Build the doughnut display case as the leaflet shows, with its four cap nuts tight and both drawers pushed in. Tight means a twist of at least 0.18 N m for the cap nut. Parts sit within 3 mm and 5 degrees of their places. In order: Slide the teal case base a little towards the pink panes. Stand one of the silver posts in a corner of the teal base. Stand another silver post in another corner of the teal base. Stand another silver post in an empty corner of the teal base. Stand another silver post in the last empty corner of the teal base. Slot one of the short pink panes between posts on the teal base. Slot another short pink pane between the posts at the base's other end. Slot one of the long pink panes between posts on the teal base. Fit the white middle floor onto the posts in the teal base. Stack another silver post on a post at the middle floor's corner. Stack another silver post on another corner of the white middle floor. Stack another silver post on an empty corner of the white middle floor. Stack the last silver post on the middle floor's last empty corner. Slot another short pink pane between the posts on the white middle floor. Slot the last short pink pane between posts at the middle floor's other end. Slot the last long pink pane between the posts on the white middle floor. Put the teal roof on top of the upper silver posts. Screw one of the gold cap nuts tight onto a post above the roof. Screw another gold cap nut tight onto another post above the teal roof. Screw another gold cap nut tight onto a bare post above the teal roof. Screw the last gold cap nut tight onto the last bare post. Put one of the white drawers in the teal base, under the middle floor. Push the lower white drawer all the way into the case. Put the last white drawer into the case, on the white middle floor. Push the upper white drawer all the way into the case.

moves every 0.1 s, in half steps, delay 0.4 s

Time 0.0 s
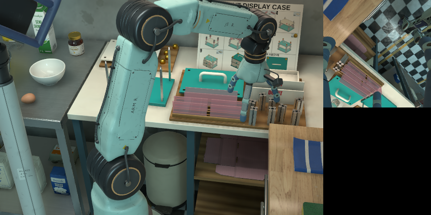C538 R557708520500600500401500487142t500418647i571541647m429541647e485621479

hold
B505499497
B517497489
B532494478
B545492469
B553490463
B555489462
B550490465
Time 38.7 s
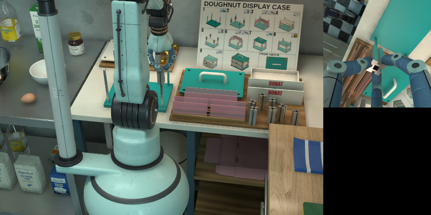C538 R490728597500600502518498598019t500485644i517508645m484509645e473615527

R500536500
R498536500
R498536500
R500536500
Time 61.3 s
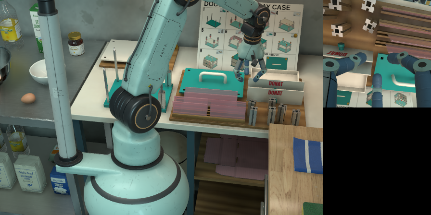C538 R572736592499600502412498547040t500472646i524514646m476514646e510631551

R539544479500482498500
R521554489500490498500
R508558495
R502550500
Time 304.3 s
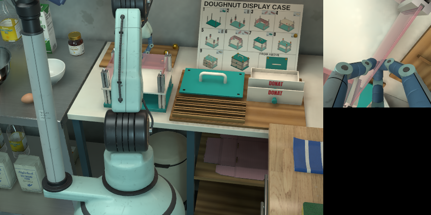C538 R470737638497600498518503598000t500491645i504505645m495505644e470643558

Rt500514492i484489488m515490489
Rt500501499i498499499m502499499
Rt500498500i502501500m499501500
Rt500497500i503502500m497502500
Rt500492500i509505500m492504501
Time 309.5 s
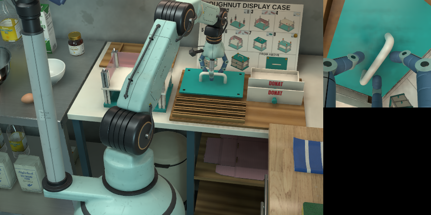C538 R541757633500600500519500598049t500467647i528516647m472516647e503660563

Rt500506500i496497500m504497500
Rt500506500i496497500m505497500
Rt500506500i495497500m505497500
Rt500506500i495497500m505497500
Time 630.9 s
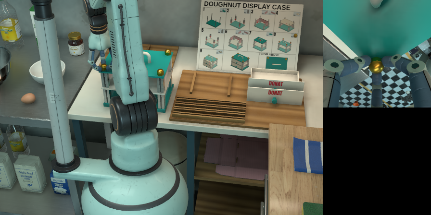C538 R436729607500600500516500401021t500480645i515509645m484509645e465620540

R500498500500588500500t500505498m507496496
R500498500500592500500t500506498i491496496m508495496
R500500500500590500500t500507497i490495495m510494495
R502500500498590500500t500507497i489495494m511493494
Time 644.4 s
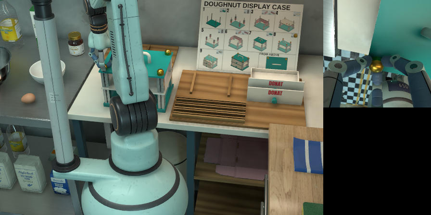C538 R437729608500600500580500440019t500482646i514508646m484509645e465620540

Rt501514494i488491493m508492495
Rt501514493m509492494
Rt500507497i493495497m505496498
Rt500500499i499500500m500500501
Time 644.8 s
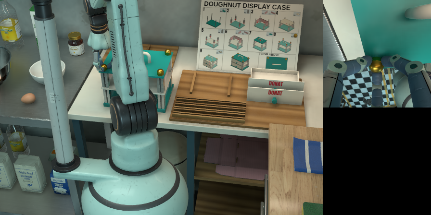C538 R437729607500600500563500422020t500481647i515508646m484509645e465620540

Rt500498500i502501500m498501500
Rt500496500i503502500m496502500
Rt500493500i508505500m492504500
Rt500493500
Rt500496500m497502501
Rm499501501
R500500500500490500500
R500500500500468500500
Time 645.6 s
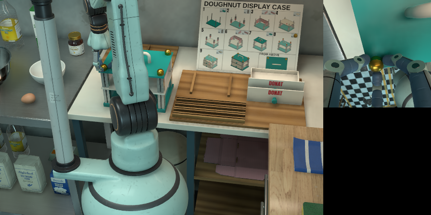C538 R437729607500600500563500422032t500475647i520511646m479512646e465620540

R500500500500442500500
R500500500500418500500
R500500500500404500500
R500500502500398500500
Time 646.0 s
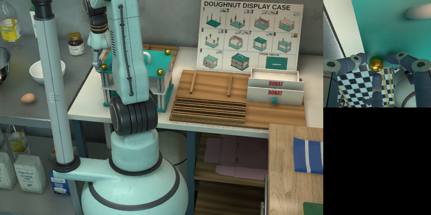C538 R437729607500600500567500426039t500472647i523513646m476514647e465620540

R500500502500398500500
R502500500500396500500
R502500498500398500500
R500500500500398500500
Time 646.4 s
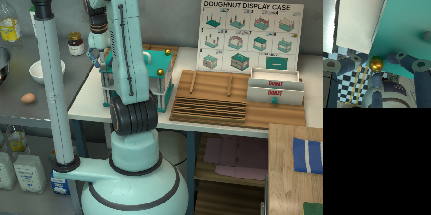C538 R437729607500600500598500479039t500472647i524514646m476514647e465620540

R500500500500396500500
R500500500500398500500
R500500500500398500500
R498500500500398500500
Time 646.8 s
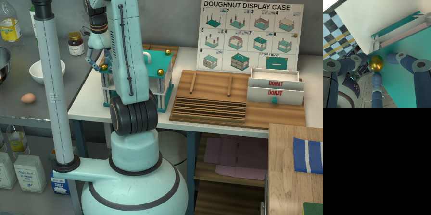C538 R437729607500600500585500553039t500472647i524514646m476514647e465620540

R498500500500398500500
R500500500500396500500
R502500500500398500500
R500500500500398500500
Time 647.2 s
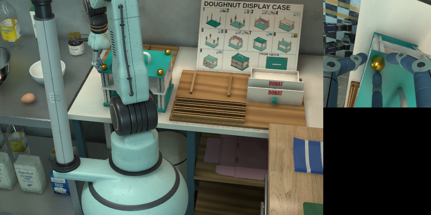C538 R437729607500600500524500597039t500472647i524514646m476514647e465620540

R500500500500398500500
R500500502500398500500
R500500502500398500500
R500498500500396500500
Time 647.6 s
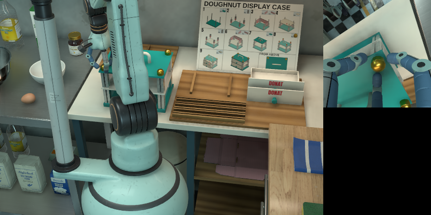C538 R437729607500600500450499587039t500472647i524514646m476514647e466619539

R500500500500396498500
R500500500500396498500
R500500500500396500500
R500500498500398500500
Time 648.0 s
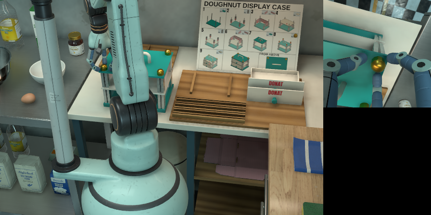C538 R437729607499600500404499528039t500472647i524514646m476514647e466620540

R500500498500398500500
R500500500500398500500
R500500500500398500500
R500500500500396500500
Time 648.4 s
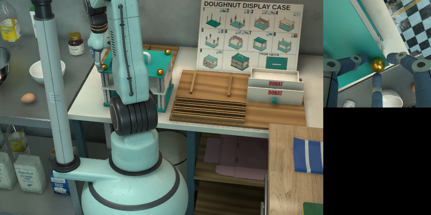C538 R437729607500600500412500453039t500472647i524514646m476514647e465620540

R500500500500408500500
R500500500500428500500
R500500500500456500500
R500500500500480500500
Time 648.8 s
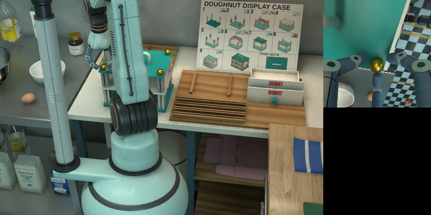C538 R437729607500600500469500405039t500472647i524514646m476514647e465620540

hold
hold
R500502500t500501500i499500500m501499500
R500504500t500505498i495497498m505497498
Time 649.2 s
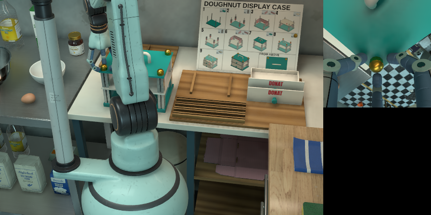C538 R437729607500600500515500401039t500472647i524514646m476514647e465620540

Rt500505500i496498500m504498500
Rt500511500i491495500m510494500
Rt500508501i494496501m506496501
Rt500504498i494496497m507496497
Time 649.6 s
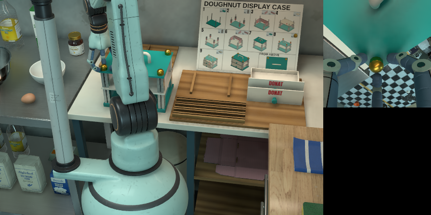C538 R437729607500600500515500401035t500474646i522513646m478513646e465620540

Rt500510495i487493494m513492493
Rt500511495i486492493m515492492
R500500500m514492493
hold
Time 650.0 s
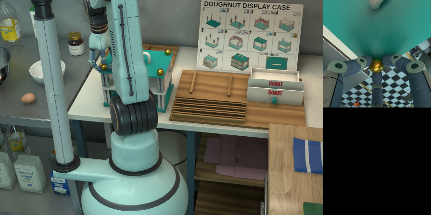C538 R437729607500600500515500401019t500482647i515509646m484509647e465620540

hold
R500500500500520500500t500510495
R500500500500542500500
R500500500500562500500
R500500500500580500500
R500500500500590500500t500511495i485493492m514491492
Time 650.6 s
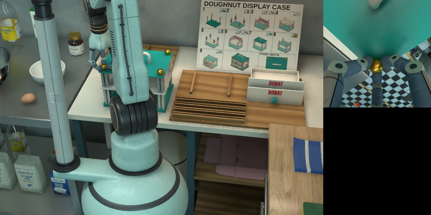C538 R437729607500600500513500401016t500484646i514507646m486508646e465620540

R500500502500592500500i484493492m515490492
R500500502500590500500
R500500502500590500500m515489491
R500500502500592500500i486493492m515490491
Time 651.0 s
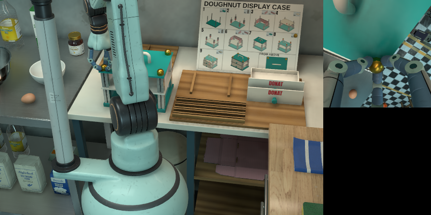C538 R437729607500600500463500407016t500484646i514507646m486509646e465620540

R500500504500590500500
R500500504500590500500
R500498502500590500500i484495492m513488491
R502498502500592500500
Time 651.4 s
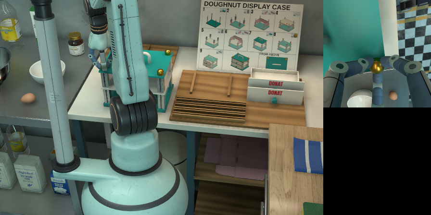C538 R437729607500600500413499451013t500486645i513506645m487509646e465620540

R502500502500586500500i482499492m510485492
R502500502500564500500
R500500500500476500500i481500491m507482492
Ri480501491m506481492
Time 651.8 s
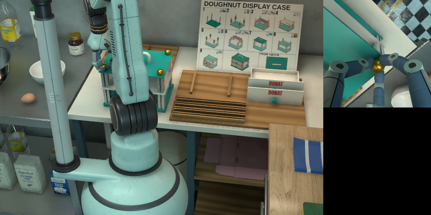C538 R436729607499600500401499516014t500486645i515504645m490512646e465620540

hold
hold
Ri483496492
Rt500506497i490497495m506490495
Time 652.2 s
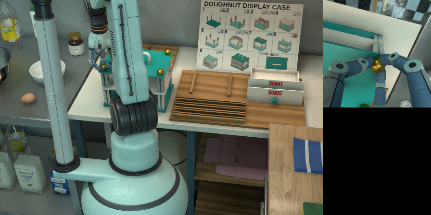C538 R436729607499600500405499531014t500485645i515505645m489511646e465620540

R502498502t500501499i498499499m501498499
Rt500498500i501501500m498501500
R500498502t500496500i503502500m496502500
Rt500493500i505504500m492503500
Rt500493501i506504500m492502501
Rm494501501
Ri502501501m497499501
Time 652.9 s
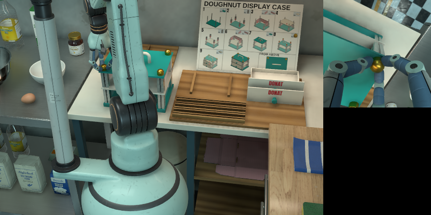C538 R436729608499600500404499529018t500483646i516508646m488512646e465620540

Rt500509500i492496500m507494500
Rt500502499i497498499m503497498
Rt500502500i498499500m502498500
Ri499499500
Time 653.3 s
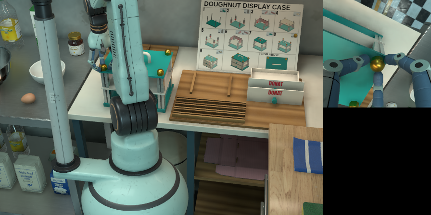C538 R436729608499600500404499529032t500476646i521512646m480513647e465620540

Rt500505499i494497498m506496498
Rt500510496i488493494m513493494
Rt500513494i484491491m516491491
hold
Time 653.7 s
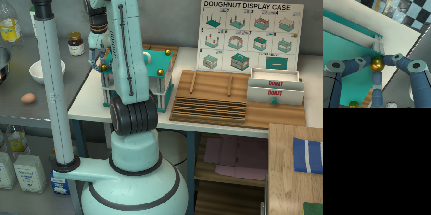C538 R436729608499600500404499529021t500481646i516510646m484509646e465620540

Ri486492492
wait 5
R500496500
hold
hold
Rt500516492i481488488m520488488
Rt500521489i475485483m525485483
R500498500t500521488i474485482m526485482
hold
R502500498m525485482
hold
hold
hold
R500498500
hold
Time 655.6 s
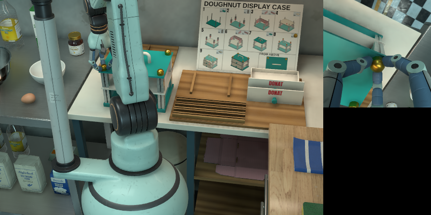C538 R436729608499600500404499529018t500483645i515509645m486509645e465620540

hold
Rt500524486i471482478m529482478
Rt500526483i468480473m532481473
Rt500527483i467480473m533480473
hold
R500498498500506500500
R500498498500512500500
R500498500500512500500
R500498500500512500500
R500498498500514500500
R500498498500514500500
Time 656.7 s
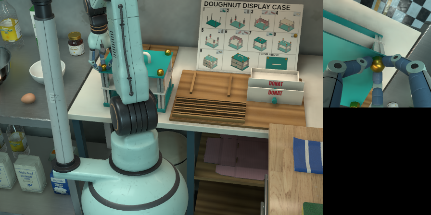C538 R436729608499600500406499533017t500483645i515509645m486509645e465620540

R500498498500514500500i465482472m531480473
R500498498500514500500
R500498498500514500500
R500498498500514500500
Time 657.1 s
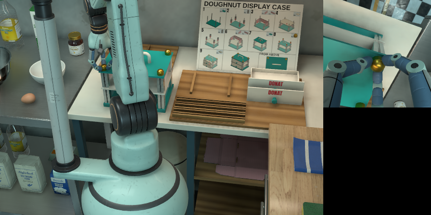C538 R436729608499600500409499542017t500483645i516507645m487509645e465620540

R498498498500512500500
Ri463485472m529478474
R498498496500506500500
R498498496500506500500
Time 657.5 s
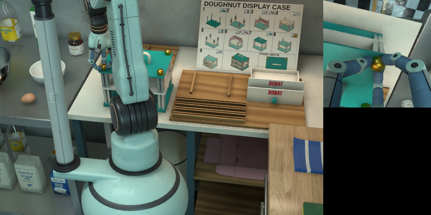C538 R437729608499600501414499551017t500483645i517506645m488510645e465620540

R498498496500506500500
R498498496500506500500t501527483i462486472m527477475
R498498496500506500500
R498498496498506500500
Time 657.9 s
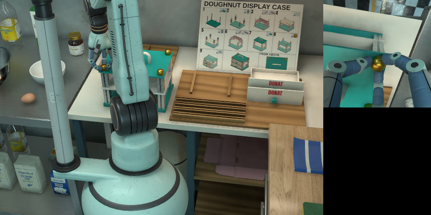C538 R437729608500600501416499554017t500483645i518506645m489510645e465620540

R500500498500498500500t501527483i462487472
hold
hold
Rt501527483i461487471m527476475
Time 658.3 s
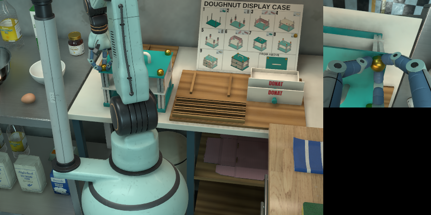C538 R437729608500600500418500557017t500483645i518506645m489510645e465620540

Rt501527483
R498498498t501514493i479491489m515488490
Rt500501500i500499500m501500500
R500496498t500498500i502501500m498501500
Rt500496500i502502500m497501500
Rt500490500i507506500m490504500
Rt500488500i507507500m487505500
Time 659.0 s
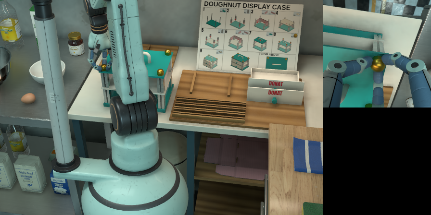C538 R437729608500600501416499555018t500483645i518506646m488510645e465620540

Rt500493501i505506501m489504501
Rm495501501
Ri500501500
R500502502
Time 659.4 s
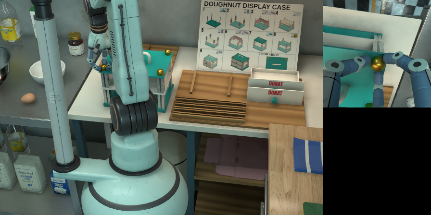C538 R437729608500600501417499555033t500475646i523510646m482513646e465620540

hold
hold
hold
R500490500t500498500i501501500m499501500
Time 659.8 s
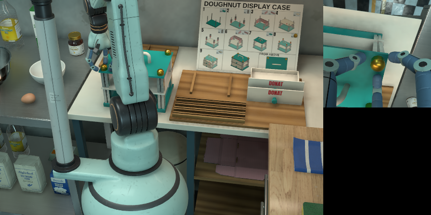C538 R437729608500600501417499555044t500470647i526515646m474515647e465620540

R500478500t500495500i504503500m496502500
R500470498500504500500t500496500
R502466496500510500500t500495500i505503500m495503500
R503466492500518500500
